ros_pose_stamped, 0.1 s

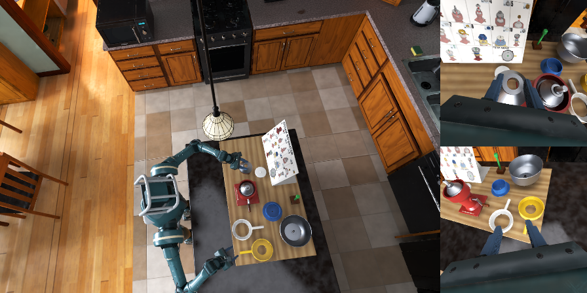R 422 -344 1219, 64 30 -71, 42 -91 -1, 49. L 599 201 1192, 71 -20 -67, -27 -96 0, 42. Base. Camera 446 -385 2900, 0 41 -91, 99 -15 -7
right_pose: {position: {x: 0.4220, y: -0.3440, z: 1.2187}, orientation: {x: -0.902, y: -0.197, z: -0.374, w: 0.085}}
right_gripper: {position: 0.0493}
left_pose: {position: {x: 0.5993, y: 0.2011, z: 1.1922}, orientation: {x: 0.906, y: -0.125, z: 0.401, w: 0.053}}
left_gripper: {position: 0.0425}
base: {forward: 0.0000, left: 0.0000, turn_left: 0.000}

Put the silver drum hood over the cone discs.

right_pose: {position: {x: 0.4219, y: -0.3441, z: 1.2187}, orientation: {x: -0.902, y: -0.197, z: -0.374, w: 0.086}}
left_pose: {position: {x: 0.5950, y: 0.1594, z: 1.2252}, orientation: {x: 0.904, y: -0.135, z: 0.401, w: 0.062}}
left_gripper: {position: 0.0325}
base: {forward: -0.0003, left: 0.0002, turn_left: 0.000}
